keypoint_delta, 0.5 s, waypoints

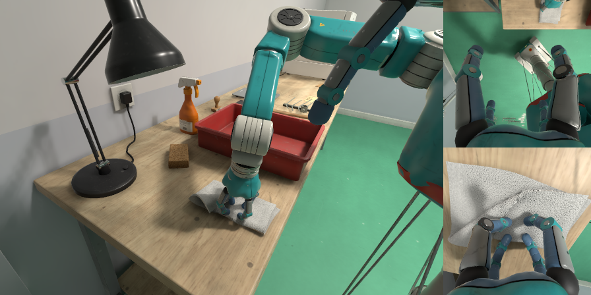R 55 404 402, -5 99 11, 42 12 -90, 28, tips 0 -21 123, 23 0 123, 0 21 122, -23 0 123. L 152 61 185, 0 100 0, -24 0 97, 126, tips 0 73 123, 73 0 123, 0 -73 123, -73 0 123. Camera 422, 2 50 86, 100 -5 0

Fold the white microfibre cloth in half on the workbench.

R497501507488496525512503475t500491500i514500500m500521501r485500500 L500500500
